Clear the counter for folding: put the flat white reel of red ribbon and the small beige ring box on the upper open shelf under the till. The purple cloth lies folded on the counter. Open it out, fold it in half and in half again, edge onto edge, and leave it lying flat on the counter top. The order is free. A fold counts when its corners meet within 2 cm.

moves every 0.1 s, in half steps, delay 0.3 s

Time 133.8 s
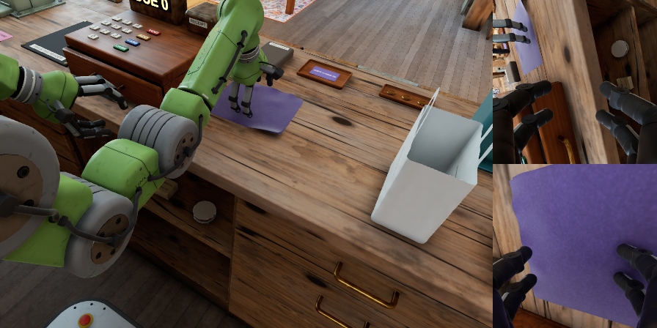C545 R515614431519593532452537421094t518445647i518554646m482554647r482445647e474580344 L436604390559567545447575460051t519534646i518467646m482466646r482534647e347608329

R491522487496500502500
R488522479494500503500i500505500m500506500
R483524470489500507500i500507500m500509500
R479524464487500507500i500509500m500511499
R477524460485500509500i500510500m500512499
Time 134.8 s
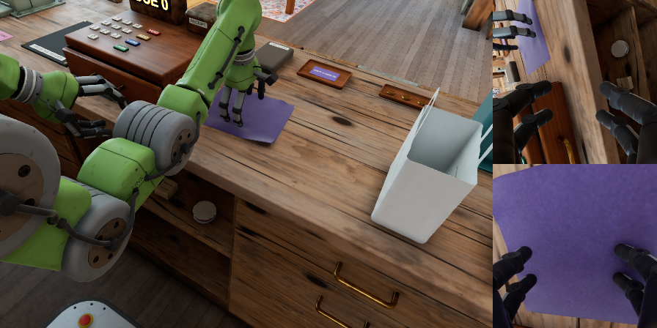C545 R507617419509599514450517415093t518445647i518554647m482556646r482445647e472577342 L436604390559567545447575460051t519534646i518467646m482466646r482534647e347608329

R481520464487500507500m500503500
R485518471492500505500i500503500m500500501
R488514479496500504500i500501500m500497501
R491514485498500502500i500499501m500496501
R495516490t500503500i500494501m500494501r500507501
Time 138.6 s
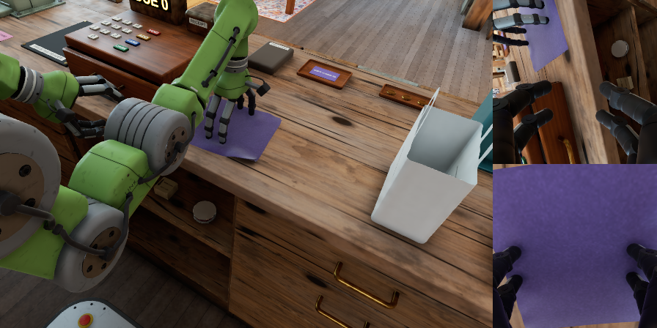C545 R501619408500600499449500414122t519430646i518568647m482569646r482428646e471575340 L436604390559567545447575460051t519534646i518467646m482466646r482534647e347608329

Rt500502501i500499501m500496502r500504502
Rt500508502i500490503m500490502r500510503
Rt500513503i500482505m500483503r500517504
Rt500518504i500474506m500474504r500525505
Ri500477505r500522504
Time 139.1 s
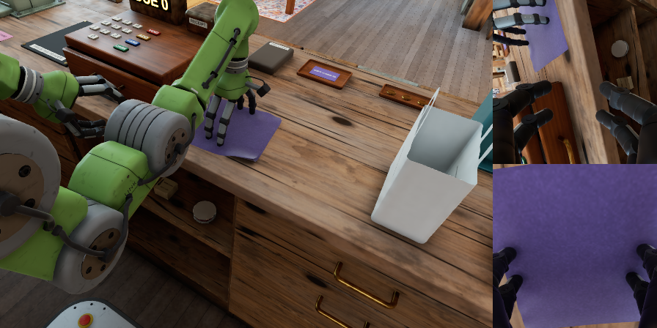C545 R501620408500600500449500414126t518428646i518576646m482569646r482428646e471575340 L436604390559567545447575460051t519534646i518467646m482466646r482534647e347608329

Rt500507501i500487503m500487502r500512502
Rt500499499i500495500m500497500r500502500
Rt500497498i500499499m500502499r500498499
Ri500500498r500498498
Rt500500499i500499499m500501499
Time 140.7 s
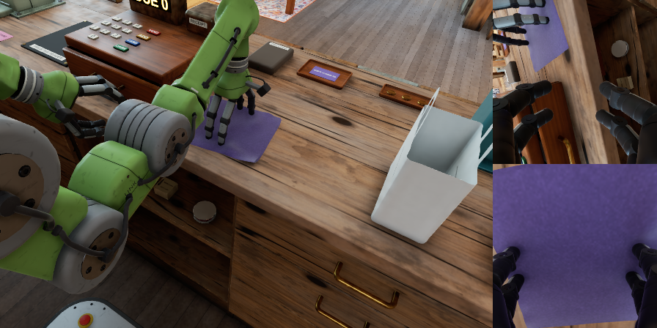C545 R501619408500600500449500414126t518428647i518574647m482573647r482426646e471575340 L436604390559567545447575460051t519534646i518467646m482466646r482534647e347608329

Rm500503499
Rt500498499r500501501
R499514494t500499500m500502499r500502501
Rt500501501m500501500r500502501
Ri500499501r500503501
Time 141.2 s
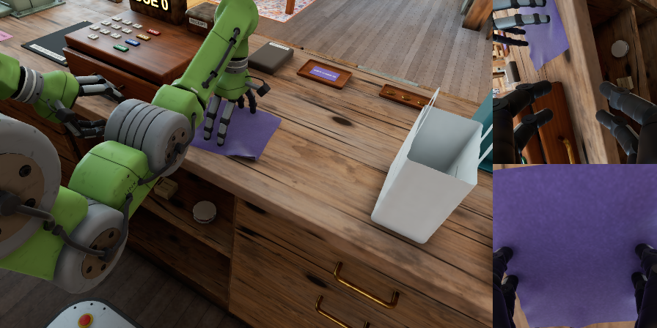C545 R501620408500600500449500414126t519423645i518575646m482576646r482422646e471575340 L436604390559567545447575460051t519534646i518467646m482466646r482534647e347608329

Rt499502501m500500499r500504501
Rt499503501i500498501m500500499r500504501
Rm500499499r500504501
Rt500503501m500499500
R498516496t500504502i500497501r500504502
R498518496m500498501r500504502
R499518494500494500500t500504502i500496501
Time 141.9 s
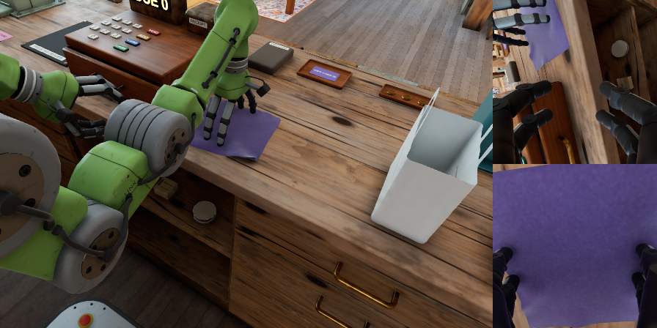C545 R501620408501600500449500414126t518424646i518576646m482576645r482425646e471575340 L436604390559567545447575460051t519534646i518467646m482466646r482534647e347608329

R499520494498486502500m500497502r500504502
R500520496498482502500t500504502i500495502m500497502r500505502
R500518496500478502500
R499520494498476502500i500495502m500496502
R499520494498474500500m500495502r500504501
R497518492498472500500t499504501i500495502m500495502
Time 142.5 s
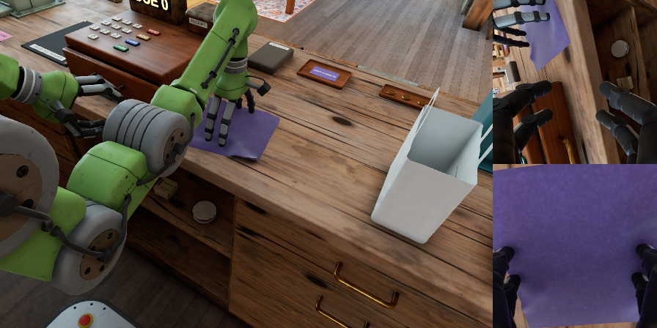C545 R501620408501600501457501410126t519426647i518576646m482577646r482426647e471575339 L436604390559567545447575460051t519534646i518467646m482466646r482534647e347608329

R497518492498470502500i500495502
R497520490498470502500i500495502m500495502
R497518488498468500500m500495502r500502501
R495518486498468500500
R493518483498466502500t499502501r500502501
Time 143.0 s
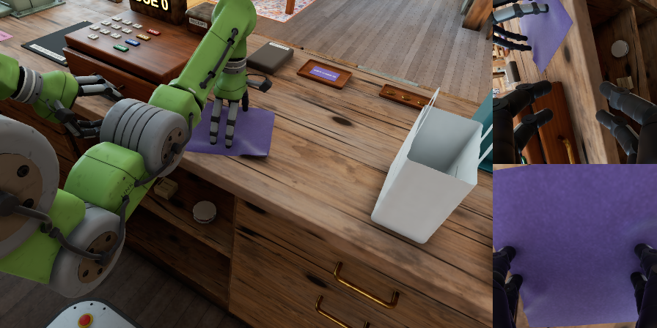C545 R500619408501600500479501402126t519427647i518574646m482575646r482428647e470574338 L436604390559567545447575460051t519534646i518467646m482466646r482534647e347608329

R491518483500466502500r500502501
R492518481500466500500
R490520479498464500500i500498501
R490518477500464502500t499502500
R488518475500466502500t499502500i500499500m500498501
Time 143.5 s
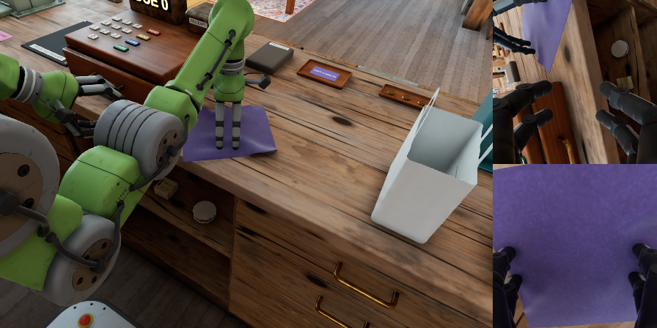C545 R498619405501600500508500400126t518427647i518572647m482573647r482427647e469573335 L436604390559567545447575460051t519534646i518467646m482466646r482534647e347608329

R488518473500466502500t499501500i500500501r500502500
R486518473500466502500i500501500m500499501
R486518473500466502500t500500501
R486518475500468502500m500499501r500501501
R486518475500470502500m500499500
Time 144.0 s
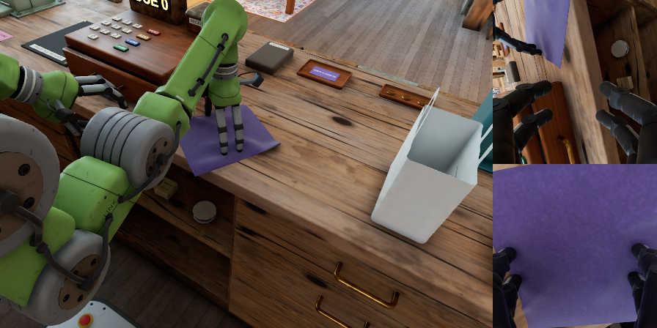C545 R495619400501600500538500408126t518427646i518572647m482572647r482427647e466573330 L436604390559567545447575460051t519534646i518467646m482466646r482534647e347608329

R488518475500470502500i500500499m500499500
R488518475500472502500t500502500
R490518477498474502500i500501499
R490518481498476502500i500501500
R491518483498478502500t500502501
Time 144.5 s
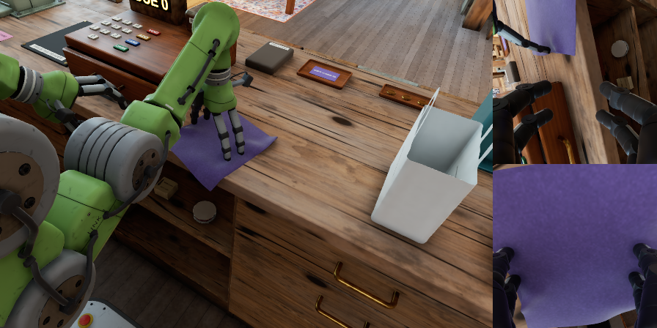C545 R492619395501600501562500422126t518425646i518573647m482573647r482425646e463573324 L436604390559567545447575460051t519534646i518467646m482466646r482534647e347608329

R493518485498478502500t500502501r500504501
R497518488498480502500r500504502
R499516490498484500500m500499501r500504502
R501518494500490500500t500503502r500504502
Rr500505502
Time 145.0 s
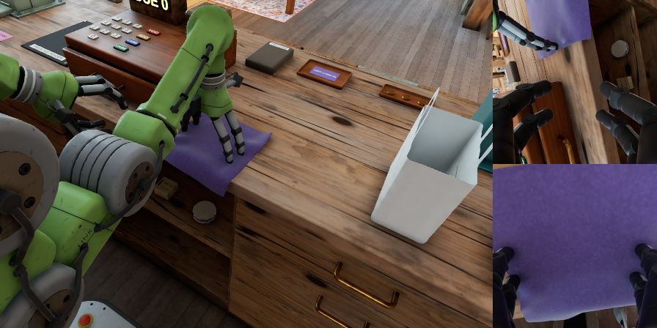C545 R490620391501600501577500436126t519425646i518575646m482574646r482425646e462576321 L436604390559567545447575460051t519534646i518467646m482466646r482534647e347608329

R501518494t500503501i500498501m500497501r500505502
Rr500505502
Rm500496501r500505502
Rt499503501
Rr500506502
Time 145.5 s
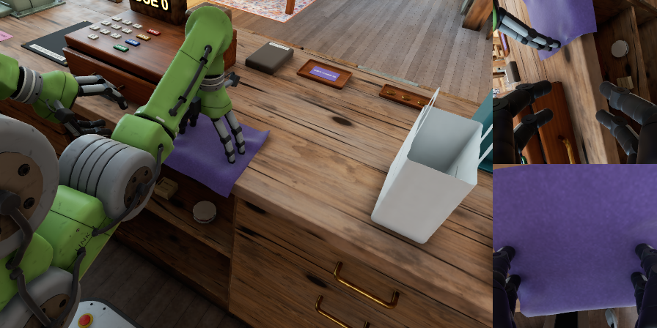C545 R489620391501600502580500440126t519426646i518575646m482576646r482425646e462577321 L436604390559567545447575460051t519534646i518467646m482466646r482534647e347608329

R501508494498502500500t499504501i500495501m500494502r500506501
R501482492500508498500t500505502i500492503m500491504r500508503
R501458488506516497500t500510503i500485504m500484505r500514504
R502448482512524495500t500512503i500481504m500480504r500519504
R502458476514530495500t500506501i500490502m500490502r500510502
R502474472514532495500t500495497i500508496m500510496r500491496
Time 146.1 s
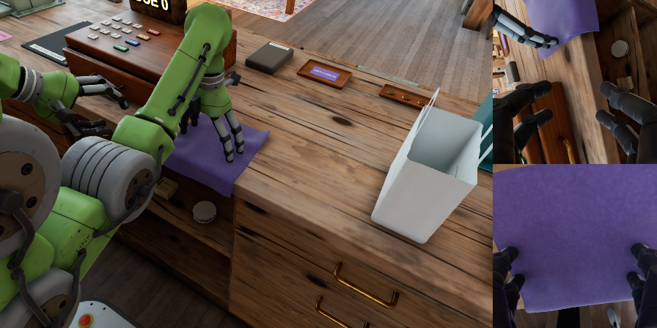C545 R490615390502600504576501435120t518432648i518567649m482567649r482433649e462578320 L437604390559567545447574459051t519534646i518467646m482466646r482534647e347609329

R502488472516532495500t500495497i500509496m500510496r500491496
R504494472516530497500t500500497i500506496m500507496
R505496470516530497500t500506499i500499498m500497498r500503498
R505496470516532497500t500507499i500497499m500498499r500503499
R505496470516532495500t500506500i500495500m500496500r500503500
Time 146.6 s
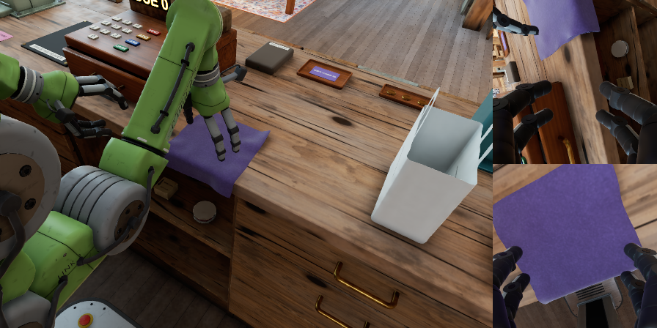C545 R491609383509598518555510417114t518435647i518564647m482565648r482436648e459586311 L436604390559567545447575460051t519534646i518467646m482466646r482534647e347608329

R503494470516530495500t500503500i500494500m500495500r500505500
R503494470516530497500i500494500e488540475 L502500496e500498500
R503496470516532497500t500501500i500494500m500496500r500504500 L509504491502500498500
R504496472516532497500t500505500i500494500m500495500r500505500e485526467 L513510485502498498500e494500501
R504494472516530497500i500495500m500495500r500505500 L518510481502498498500
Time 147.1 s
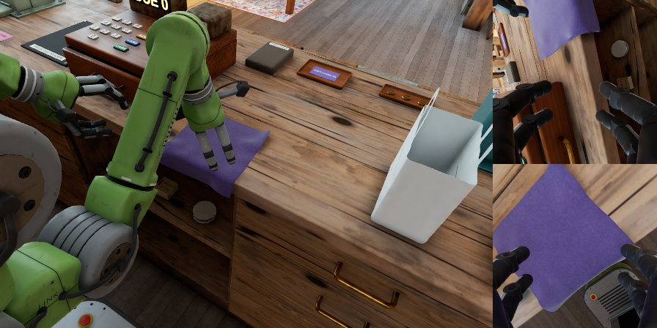C545 R492607376519593530529524407099t518442646i518557646m482558647r482442647e455597303 L437604390559567545447575460051t519534646i518467646m482466646r482534647e347608329

R502498472516530497500t500505500i500494500m500495500r500505500 L522514480502498498500
R502502474520528498500t500502500m500495500r500505500 L528516478502496496500
R502506476522526500500t500505500i500495500m500495500r500505500e481530460 L532518479502496496500e497502512
R502510478524526502500t500502500i500496500m500495500r500505500 L534520477502496496500t500499500
R502514478524526504500t500506500i500495500m500495500r500505500 L534520477502496496500i500502500m500502500r500498500
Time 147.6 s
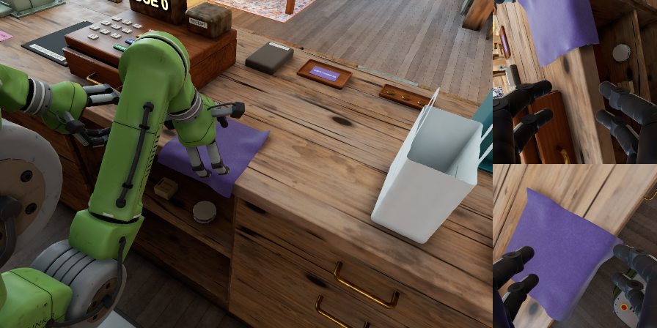C545 R494606369531587539502540408085t518448646i518549646m482551647r482449647e451605294 L442607385559565548449576460051t519534646i518467646m482466646r482534647e345609332

R500516478526524504500t500502500m500495500r500505500 L536520479502496496500t500495499i500507499m500507499r500492499
R500516478526524504500t500506500i500495500m500495500r500505500 L536522481502496498500t500499500i500501500m500501500r500499500
R500514478526524504500t500502500m500495500r500505500 L534520481502496498500
R500514480526524504500t500506500i500495500m500495500r500505500 L531520485502496498500i500497501m500497501
R500514480526524504500m500495500r500504500e468504433 L529520487502498498500
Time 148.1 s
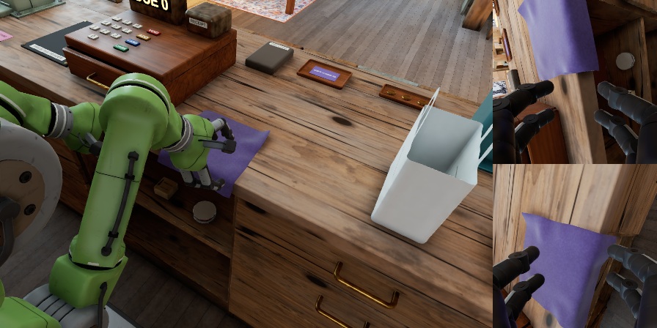C545 R494609363539577550480560423073t518454646i518543646m482544647r482456647e446614282 L452613380559562552453578459044t519531646i518470646m482470646r482529646e348611337

R500516480526524504500t500505500i500495500m500495500r500505500 L525520488502498496500
R500518482526522502500t500505500m500496500r500504500e469486423 L521520490
R499524484522518500500t500505500i500495500m500495500r500505500e471478423 L519518494500498498500
R499534488518512498500t500505500r500504500 L514516497
R497540494514506495500t500503500i500495500m500495500r500505500e481474438 L508516499i500501500m500501500e508514501
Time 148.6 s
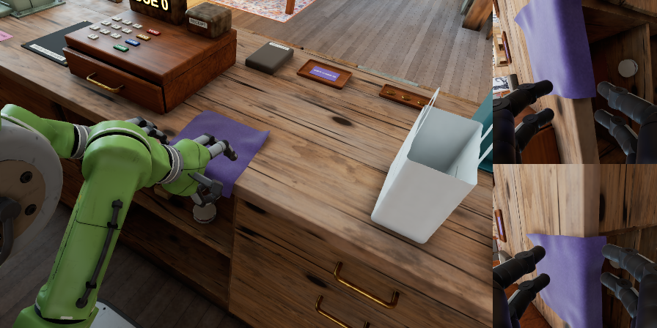C545 R495613358549565558463575446059t518462646i518537646m482537647r482463647e438615264 L460618376559560555456580460049t519532646i518468647m482467647r482532647e353613339

R496538498510502495500t500501500i500499500m500499500r500501500e484470448 L506512499502498498500
R496532498507500495500t500501500i500498500m500498500r500502500e491478465 L506510499
R498518498t500506499i500492499m500492498r500508498
Rt500502500i500499500m500499500r500501500
hold
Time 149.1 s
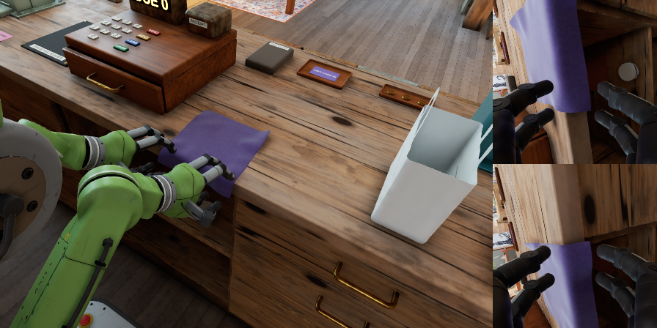C545 R495623356554557562462582457050t518466646i518532646m482533647r482467647e433609249 L463622376558558556458581460048t519532646i518468647m482468647r482532647e355615340

hold
hold
Ri500501500
R500500502 L498500502
hold
R500500502
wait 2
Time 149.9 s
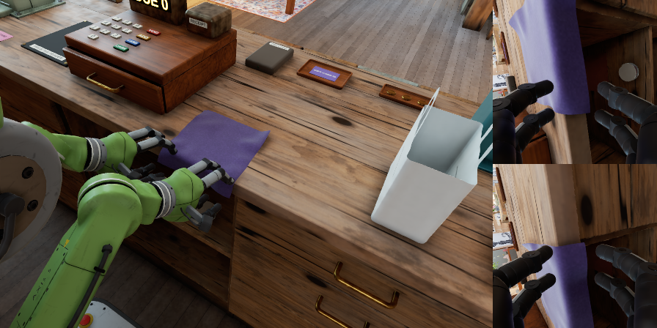C545 R495623356554556562463583458047t518468646i518531646m482531647r482468647e433609249 L463622376558558556458581460048t519532646i518468647m482468647r482532647e355615340

R504504504500502500500t500499500i500502500m500501500r500499500 L504508502t500501500i500498500m500499500r500501500
R507508509t500497500i500503500m500503500r500497500 L510516505t500503500i500497500m500497500r500503500
R511510513500502500500t500495500i500505500m500505500r500495500 L513516509t500505500i500495500m500495500r500505500
R515508517t500498500i500503500m500503500r500497500 L517510514t500502500i500497500m500497500r500503500
R514506521t500495500i500506500m500506500r500494500 L516506520t500505500i500495500m500495500r500505500
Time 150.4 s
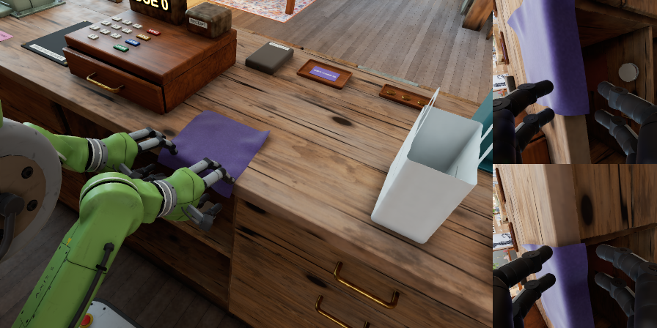C545 R496624357555556562463583458050t518467646i518533646m482532647r482468647e434610250 L464624377558559556458581460050t519533646i518467647m482467647r482533646e356616340

R514500521t500497500i500503500m500503500r500497500 L514500521t500503500i500497500m500497500r500503500
R510498519t500497500i500503500m500503500r500497500 L510498519i500497500m500497500
R507494513t500501500i500499500m500499500r500501500 L507494513t500499500i500501500m500501500r500499500
R501492506t500505499i500493499m500493499r500507499 L503490506t500495499i500507499m500507499r500494499
R500490500t500502500i500498500m500498500r500502500 L500490500t500498500i500502500m500502500r500498500
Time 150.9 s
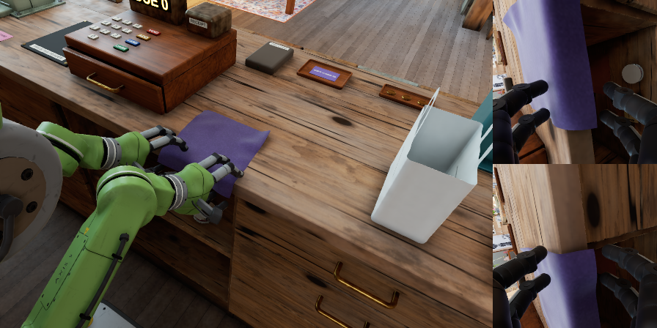C545 R499625363555556561462583458061t518462646i518538646m482538647r482462647e435613257 L468626382558559556458581460061t519539646i518462647m482462647r482538646e360616339

R498490498t500501500i500498500m500498500r500502500 L496490498t500499500i500502500m500502500r500498500
R496490498t500505500i500493500m500493499r500507499 L494492497t500494500i500508499m500508499r500492499
R494492497t500505500i500496500m500496500r500504500 L496492498t500489498i500515497m500515497r500485497
R496492496t500503500i500496500m500495500r500505500 L496490496t500487497i500518496m500517496r500482496
R496492496m500499501r500501501 L497490494t500488498i500515497m500515497r500485497
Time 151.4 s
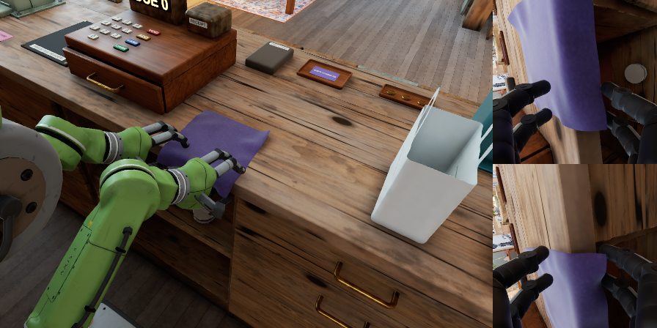C545 R500623363555556561462583458052t518465646i518533646m482533646r482467646e436614258 L468623382558558556458581460052t519535646i518467646m482467646r482534646e360616339

R495492493t500504501i500496501m500496501r500504501 L495492493t500491499i500511498m500511498r500489498
R495492493 L495494493t500492500i500508499m500508499r500492499
R495492493t500505500i500496500m500495500r500505500 L495494493t500498501i500500501m500500501r500499501
R495494493i500498500m500499500r500502500 L495492493t500499501i500500502m500499502r500500502
R495494492t500505498i500493498m500493498r500507498 L493492493t500499501m500500502r500500502
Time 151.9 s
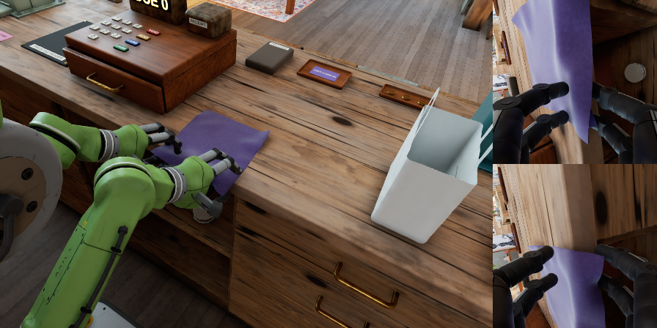C545 R499621362555556561462583458040t518472647i518528647m482527647r482473647e436613257 L467621381558559556458581460013t519517644i518488642m482488642r482512642e360615339

R495494492t500502500i500498500m500497500r500503500 L493494493i500500501m500500501r500500501
R495494493t500504500i500496500m500495500r500505500 L495496493t500497500i500503500m500503500r500498500
R494496495t500503501i500497501m500496501r500504501 L497496494t500495499i500507498m500506498r500494498
R494496495t500504500i500496500m500495500r500505500 L497496494t500494499i500508498m500508498r500492498
R496498496t500504500i500495500m500495500r500505500 L494498495t500492498i500510497m500510497r500490497
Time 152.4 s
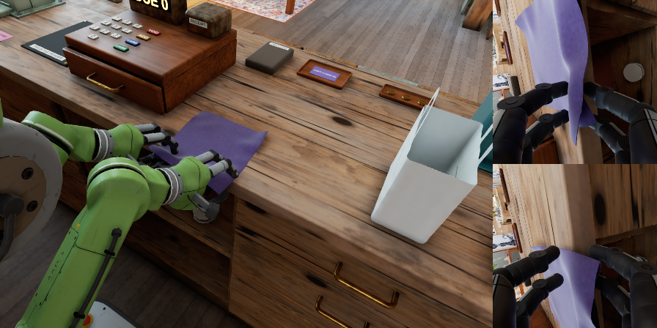C545 R497620360555556561462583458031t518477646i518523646m482522647r482478647e435612255 L465620379558558556458581460012t519515645i518487644m482488644r482512644e359615339

R496498496t500505500i500495500m500494500r500506500 L494500495t500493498i500509497m500509497r500491497
R496500496t500504500i500495500m500495500 L496500496t500493498i500509497m500510497r500490497
R496500496t500504500i500495500m500495500r500505500 L496500498t500493497m500510496r500490496
R496502496t500504500i500495500m500496500r500504500 L496502498t500492497i500510496m500511496r500489496
Rt500504500i500495500m500494500r500506500 L496504498
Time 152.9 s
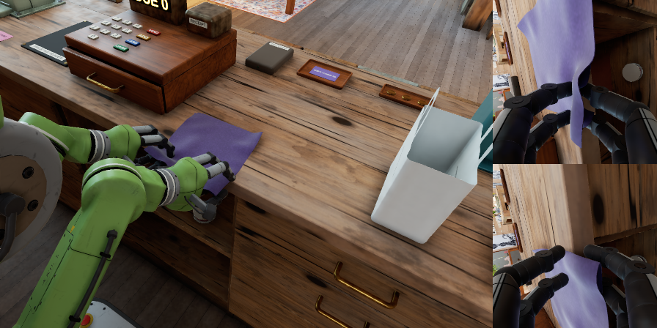C545 R496619359555556561462583458017t518484646i518516647m482514647r482486647e435611253 L465619378559558556458581460001t519510645i518493644m482492644r482508644e358615340

R498504498t500504500i500495500m500494500r500506500 L496504498
R498504498t500504500i500495500m500494500r500506500 Lt500492497i500511496m500512495r500488495
Rt500504500i500495500m500494499r500506499 L498500498
R498500500t500504500i500495500m500493499r500508499 Lt500491497
Rt500504501i500495500m500492499 L500500500t500491496i500511495
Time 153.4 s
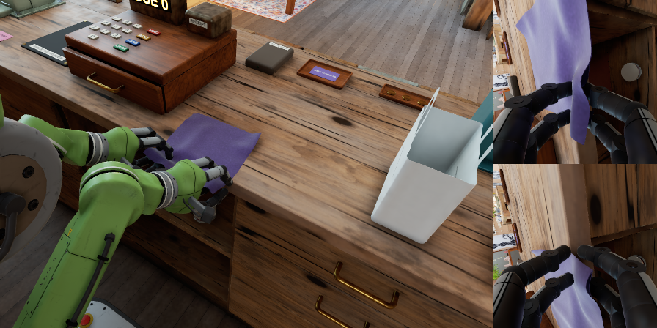C545 R496620358555556561462583458003t518490646i518509647m482508648r482492648e435611252 L464620377558558556458581460001t519510645i518493644m482492645r482508644e357615340

Rt500505500i500494499m500496498r500504498 Lt500490496i500512495m500513495r500487495
Rt500506499i500494499
Rt500504498i500495498m500491496r500509496 Lm500513494
Rt500507497i500490495m500486495r500515495 Lr500486494
Rt500511494i500484491m500480491r500520491 Lm500514494
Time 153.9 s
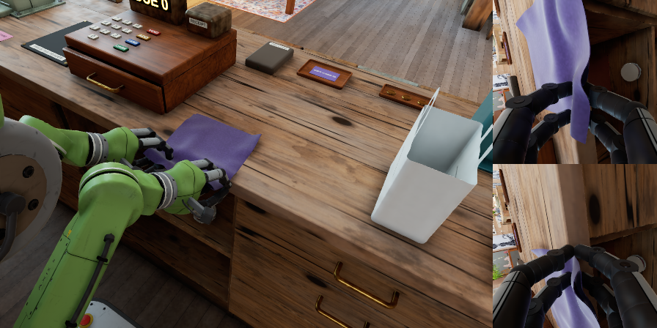C545 R496620358555556561462583458000t518494647i518506648m482508649r482493649e435611252 L464620377558558556458581460000t519510646i518493645m482492645r482508645e357615340

Rt500513493i500480489m500476488r500524488 Li500513494
Ri500481490
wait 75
R500498502t500510495i500484492m500479490r500521490 L500498500498500500500t500491496i500511495m500512494r500488494
R502496502t500505497i500491495m500487493r500512493 L500496502t500497499i500504499m500504498r500495498
R502494502t500495499i500504498m500501497r500498497 L500496502t500502500i500496501m500497500r500503500
R500496502t500499500i500502500m500499498r500501498 L500496500t500504501i500493502m500494501r500506501
R498496500t500495500i500507500m500505498r500495498 L500496498t500507500i500490501m500491501r500509501
R496496498i500504501m500504500 L498496498t500504501i500494501m500494501r500505501
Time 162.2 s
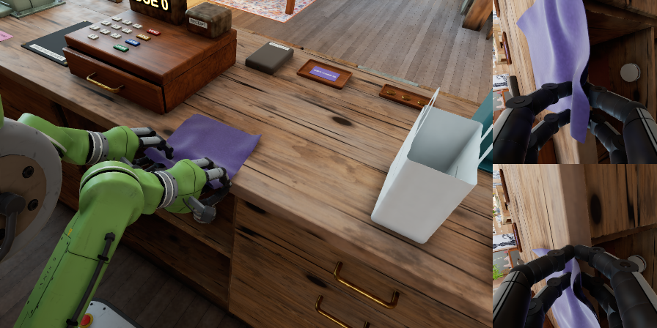C545 R496619358555556561462583458000t518493646i518506646m482508648r482492648e435611253 L464620377558559556458581459002t519510646i518492645m482492645r482508645e357615340

R494496497498500502500t500491500i500509500m500509500r500491500 L496496496500502500500t500505500i500494500m500494500r500506500
R492498497t500497500i500503500m500503501r500497501 L495498493i500497500m500497500r500503500
R490498495498500502500t500494500i500507500m500506500r500494501 L493498491500502500500t500503500i500496500m500496500r500504500
R489496493498500502500t500497500i500503500m500503500r500497500 L491496491500502500500i500498500m500498500
R489498493498500504500t500496500i500504500m500504500r500496500 L491498491500502500500i500499500r500501500
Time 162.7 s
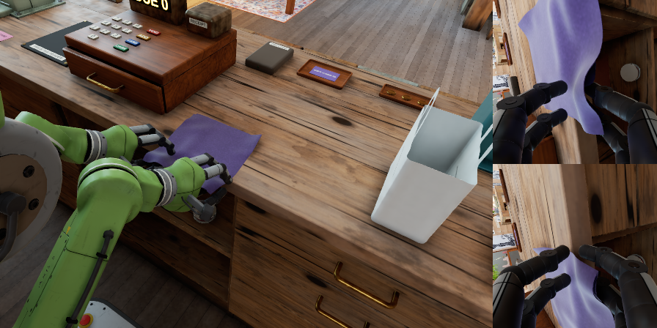C545 R495619358555557561462582457014t518485646i518514647m482515647r482485646e436611252 L463619376559559555457581459019t519518647i518482646m482483646r482517646e357615340

R489500493t500501500i500501500m500501500r500499500 L491500491500502500500t500498500i500502500m500502500r500498500
R491500493498500502500t500501500i500499500m500499500r500501500 L493502493500502500500t500495498i500506498m500506498r500494498
R494500495i500499500r500501500 L495502493t500491497i500512496m500512496r500488496
R498500498 Lt500500501i500500501m500500501r500500501
Lt500500501i500501500m500501500r500499500
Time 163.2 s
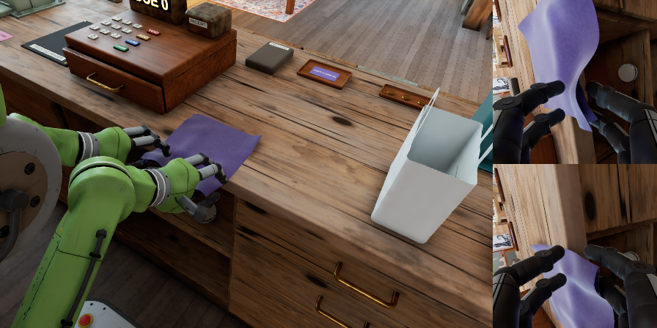C545 R492619356554560560460580456019t518483646i518518647m482518647r482482647e437609250 L461619374560559554456581460018t519517646i518483646m482483646r482517646e354614340

Lt500496499i500506499m500505499r500495499
Lt500495498i500506498m500506498r500494498
Lt500498500i500503500m500503500r500497500
Li500499501m500499501r500501501
Li500498501m500498501r500502501
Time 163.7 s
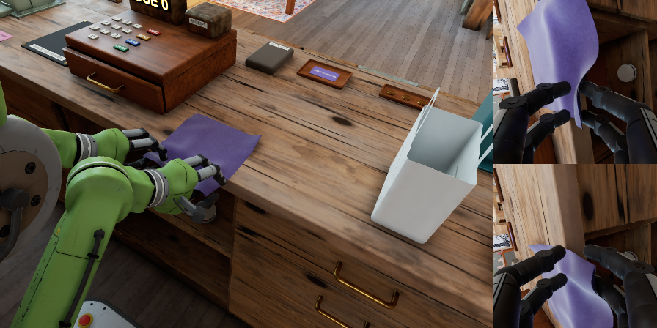C545 R492619356553560560460580456019t518483646i518517647m482517647r482483647e437609250 L461619373560559554456581460003t519511645i518491644m482491644r482509644e354614340

Li500498501m500498501r500502501
hold
R498500498t500501500i500498500m500499500r500501500 Lt500497499i500503499m500503499r500497499
R494502495t500504499i500493498m500493498r500507498 Lt500493497i500509496m500509496r500491496
R495504493t500502500i500498500m500498500r500502500 Lt500490496i500514494m500514494r500486494
R495504493i500499500
R494504495t500503499i500495499m500496499r500504499
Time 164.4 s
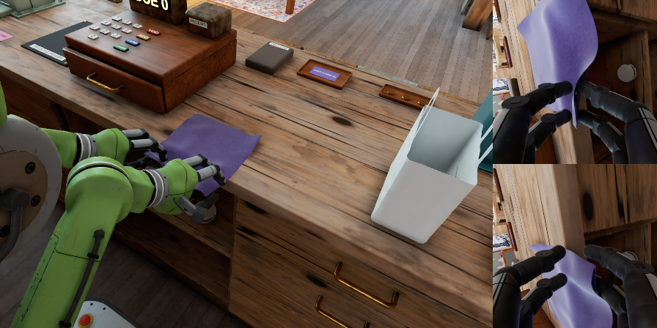C545 R492619355554560560460580456017t518483646i518516647m482517646r482483646e437609249 L461619373560559554456581460003t519510645i518491645m482491645r482509645e354614340

R496502496t500501500i500499500m500499500r500501500
R498502496t500504501i500496501m500496501r500504501
R498502498t500503501i500497501m500497501
R498502500t500504500i500496500m500496500r500504500
Rt500505500i500494500m500494500r500506500
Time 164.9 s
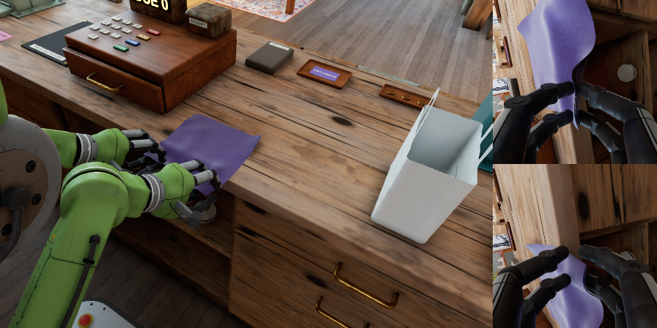C545 R491620354554560560460580456009t518487646i518511646m482512646r482488646e437608247 L461619373560559554456581460000t519508645i518492644m482492644r482508644e354614340

Rt500505500i500495500m500495500r500506500
Rt500505500i500495500m500495500r500505500
Rt500506500i500494500m500493499r500508499
Rt500506499m500492499r500508498
Rt500505498i500493497m500492497r500508497
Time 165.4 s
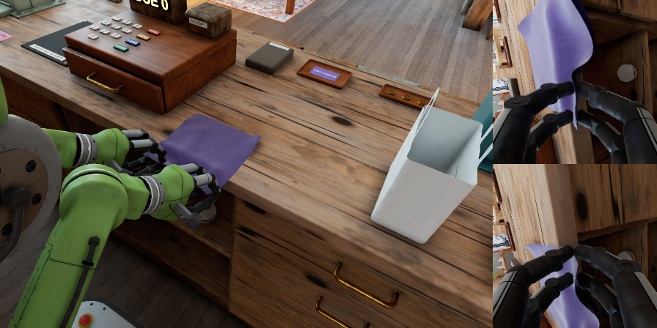C545 R490620354553560560460580456000t518493647i518506647m482508648r482492648e438608246 L461619373560559554456581460000t519508645i518492644m482492644r482508644e354614340

Rt500509495i500486493m500485493r500515493
Rt500514493i500480489m500480489r500522489
Rt500515493i500478489m500477488r500524488
Rt500515493
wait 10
R505486510496500502500 L503486510498500504500
R512472521493498505500 L508472521493498507500
R519462530491498507500 L513462531491496509500
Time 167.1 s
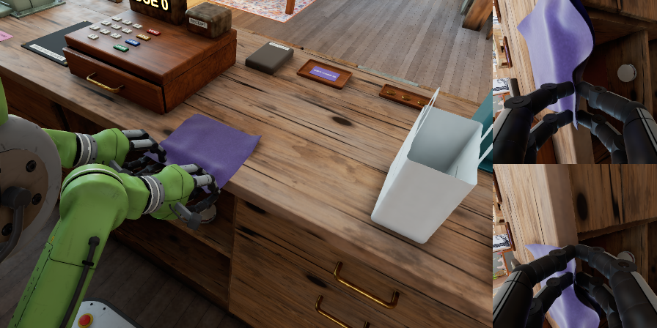C545 R490620354554560560460580456000t518495647i518506648m482507649r482492649e438608246 L461619373560559554456581460000t519508645i518492644m482492644r482508644e354614340

R525456538491498507500 L519456538491496511500
R526452542489498509500 L522454542489498513500
R528452543487498511500 L522456544487498513500
R530458547485500513500 L524462548487498513500
R532466549485500515500 L526470550487500515500m500512495
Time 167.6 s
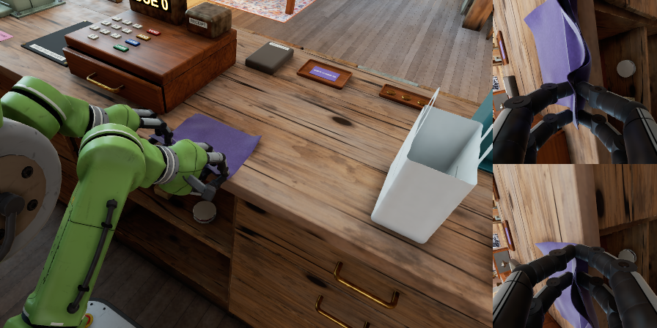C545 R496610362549568555456574449000t518496647i518506648m482507649r482492649e441612269 L465609382553568550450573453000t519508645i518493644m482492644r482508644e370610341

R532478549485500515500 L526482550484500517500e577466537
R530490549483500515500 L524496548484500517500
R526506542483500515500 L523510540485500515500
R521520534485500513500 L517520532487500513500
R514526521489500509500 L510524521491500509500r500487495
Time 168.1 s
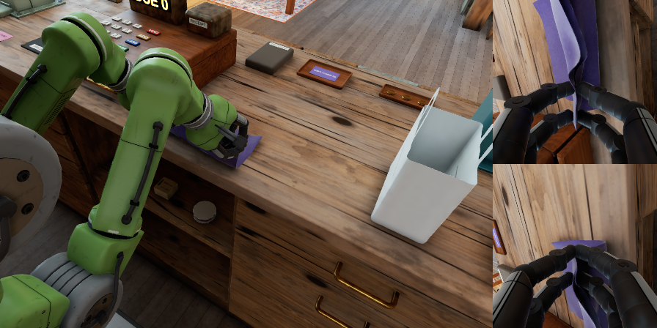C545 R505603375538581544447558439000t518496647i518506648m482507649r482492649e453603297 L472603395542582540441558444000t519509645i518493644m482492644r482508645e390601349

R507524513493500505500 L505522512495500506500
R501514506 L502512504498500502500t500492497i500512495
hold
Lr500487494
Lt500491496m500513494
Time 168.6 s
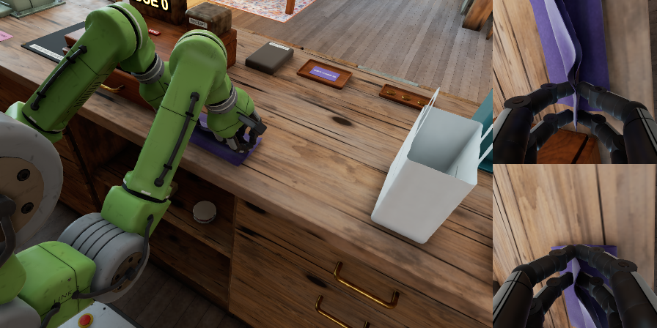C545 R508609381531588536442548434000t518496647i518506648m482507649r482492649e458600305 L475609401535588533436548439000t519509645i518493644m482492645r482508645e395598354

L498500500
hold
hold
R496498498
hold
hold
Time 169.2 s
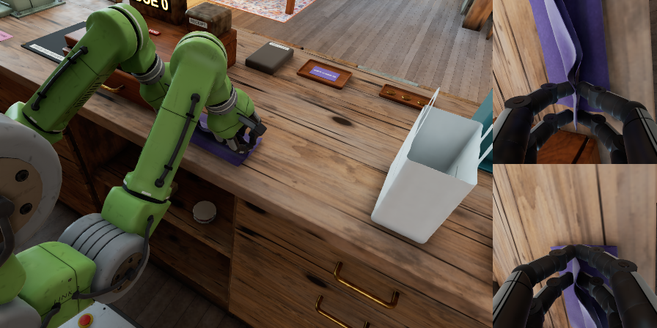C545 R508609381532588536443548434000t518496647i518506648m482507649r482492649e458601305 L475609401535588533437548439000t519508645i518492645m482492645r482508645e395598354

hold
hold
hold
hold
hold
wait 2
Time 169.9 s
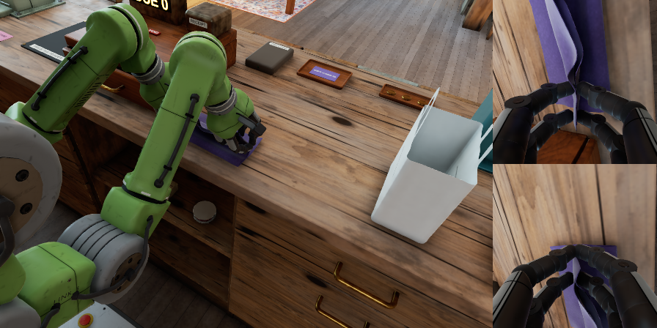C545 R508609381532588536443548434000t518496647i518506648m482507649r482492649e458601305 L475609401535588533437548439000t519508645i518492645m482492645r482508645e395598354

hold
hold
hold
hold
hold
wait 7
